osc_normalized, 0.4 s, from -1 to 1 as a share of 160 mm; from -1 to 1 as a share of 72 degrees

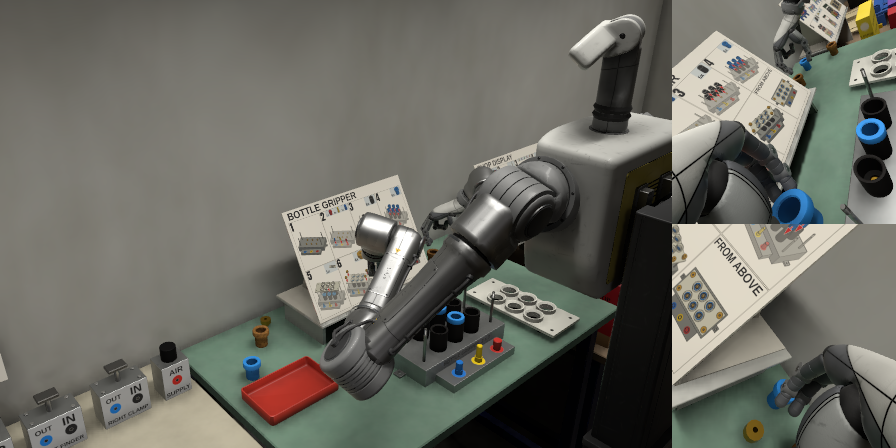R 646 -275 126, -1 0 -100, 89 45 -1, 54, tips 13 16 134, 26 86 135, 7 86 135, -11 44 71. L 466 156 210, 0 0 -100, -68 74 0, 32, tips 14 -26 134, 26 -73 136, 7 -73 135, -11 -46 64. Base. Camera -484 1126 1016, 69 -59 -42, -66 -75 -1

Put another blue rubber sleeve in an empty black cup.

[0.522, 0.131, -0.152, 0.002, 0.004, -0.021, -0.04, 0.000, 0.000, 0.000, 0.000, 0.000, 0.000, 0.000, 0.000, 0.000, 0.000, 0.000, 0.000, -0.190, -0.479, -0.087, -0.001, 0.000, 0.058, 0.69, 0.000, 0.000, 0.000, 0.000, 0.000, 0.000, 0.000, 0.000, 0.000, 0.000, 0.000, 0.000, 0.000, 0.000, 0.000]
